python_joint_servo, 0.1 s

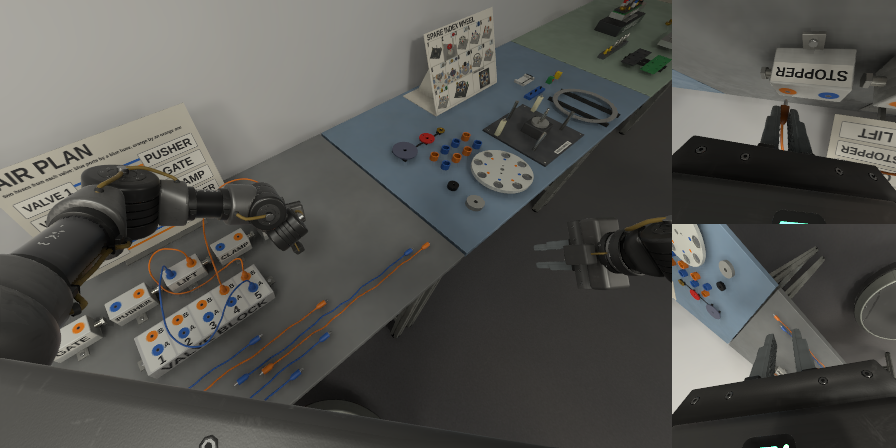R joints 46 68 -45 126 -71 -19 31, 471 -345 246, 42 29 -86, -86 -18 -48, 22. L joints 63 24 -102 83 -41 -74 154, 642 245 89, 73 36 -58, -44 90 0, 11. Torso joints 886. Base. Camera 123 10 753, 59 8 -81, 14 -99 0
right.servo_j([0.799, 1.181, -0.793, 2.199, -1.234, -0.330, 0.535])
right.gripper.move(0.022)
left.servo_j([1.107, 0.418, -1.788, 1.444, -0.719, -1.295, 2.693])
left.gripper.move(0.011)
torso.move(0.886)
base.move(0.000, 0.000, 0.000)

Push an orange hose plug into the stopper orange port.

right.servo_j([0.798, 1.182, -0.793, 2.198, -1.233, -0.329, 0.533])
left.servo_j([1.106, 0.416, -1.785, 1.441, -0.721, -1.295, 2.692])
left.gripper.move(0.000)
